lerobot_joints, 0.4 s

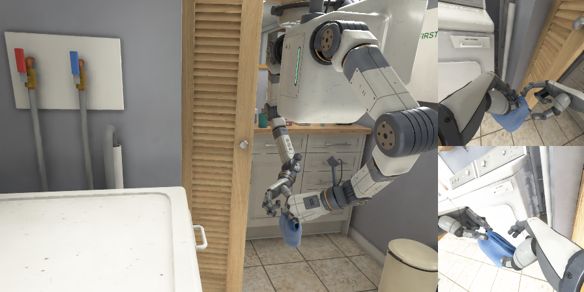R joints -13 32 -85 73 61 44 24, 81 22 807, -1 85 -53, 100 1 -1, 54, tips 15 13 124, 24 83 126, 6 82 125, -10 40 66, -22 39 59. L joints -1 55 -103 99 87 50 0, 91 83 844, -1 -70 -71, -100 1 1, 4, tips 22 -32 126, 24 -53 126, 6 -50 126, -10 -42 56, -22 -42 51. Torso joints 739. Camera 471 789 1256, -19 -95 -26, -98 19 4
{"right_j1.pos": -13.4, "right_j2.pos": 31.6, "right_j3.pos": -84.9, "right_j4.pos": 73.2, "right_j5.pos": 60.6, "right_j6.pos": 44.2, "right_j7.pos": 24.1, "right_grip.pos": 57, "right_thumb_x.pos": 15.2, "right_thumb_y.pos": 13.0, "right_thumb_z.pos": 124.1, "right_index_x.pos": 24.1, "right_index_y.pos": 82.9, "right_index_z.pos": 125.5, "right_middle_x.pos": 6.4, "right_middle_y.pos": 81.9, "right_middle_z.pos": 125.0, "right_ring_x.pos": -9.6, "right_ring_y.pos": 40.4, "right_ring_z.pos": 65.7, "right_little_x.pos": -21.6, "right_little_y.pos": 38.8, "right_little_z.pos": 59.4, "left_j1.pos": -1.4, "left_j2.pos": 54.7, "left_j3.pos": -102.9, "left_j4.pos": 98.7, "left_j5.pos": 86.8, "left_j6.pos": 50.2, "left_j7.pos": 0.3, "left_grip.pos": 5, "left_thumb_x.pos": 22.0, "left_thumb_y.pos": -31.8, "left_thumb_z.pos": 126.4, "left_index_x.pos": 24.3, "left_index_y.pos": -52.5, "left_index_z.pos": 126.4, "left_middle_x.pos": 6.5, "left_middle_y.pos": -49.9, "left_middle_z.pos": 125.6, "left_ring_x.pos": -9.8, "left_ring_y.pos": -42.5, "left_ring_z.pos": 56.0, "left_little_x.pos": -21.9, "left_little_y.pos": -41.5, "left_little_z.pos": 50.9, "t1.pos": 738.7}

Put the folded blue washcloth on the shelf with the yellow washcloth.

{"right_j1.pos": -12.8, "right_j2.pos": 26.5, "right_j3.pos": -85.0, "right_j4.pos": 67.6, "right_j5.pos": 60.1, "right_j6.pos": 44.3, "right_j7.pos": 24.8, "right_grip.pos": 43, "right_thumb_x.pos": 15.2, "right_thumb_y.pos": 18.0, "right_thumb_z.pos": 124.1, "right_index_x.pos": 24.1, "right_index_y.pos": 74.6, "right_index_z.pos": 125.5, "right_middle_x.pos": 6.4, "right_middle_y.pos": 73.7, "right_middle_z.pos": 125.1, "right_ring_x.pos": -9.7, "right_ring_y.pos": 40.4, "right_ring_z.pos": 65.5, "right_little_x.pos": -21.3, "right_little_y.pos": 38.8, "right_little_z.pos": 58.9, "left_j1.pos": -1.4, "left_j2.pos": 54.7, "left_j3.pos": -102.9, "left_j4.pos": 98.7, "left_j5.pos": 86.7, "left_j6.pos": 50.2, "left_j7.pos": 0.4, "left_grip.pos": 0, "left_thumb_x.pos": 17.0, "left_thumb_y.pos": -55.5, "left_thumb_z.pos": 118.5, "left_index_x.pos": 21.6, "left_index_y.pos": -41.8, "left_index_z.pos": 122.2, "left_middle_x.pos": 5.6, "left_middle_y.pos": -42.6, "left_middle_z.pos": 121.7, "left_ring_x.pos": -9.9, "left_ring_y.pos": -42.0, "left_ring_z.pos": 56.3, "left_little_x.pos": -21.6, "left_little_y.pos": -41.5, "left_little_z.pos": 50.9, "t1.pos": 738.7}
